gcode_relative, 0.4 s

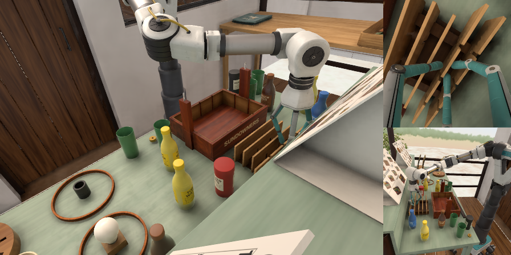R 660 -331 70, 0 0 -100, 94 -34 0, 19, tips 0 -16 199, 14 8 199, -14 8 199. Base. Camera 697 -929 566, -44 67 -60, 87 48 -9

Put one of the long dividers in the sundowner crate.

G91 G1 X0.0 Y0.0 Z0.0 A0.0 B0.0 C0.0 S5.7
M100 (thumb) 0.0 5.1 0.0
M100 (index) -2.9 -1.8 0.0
M100 (middle) 4.6 -2.4 0.0
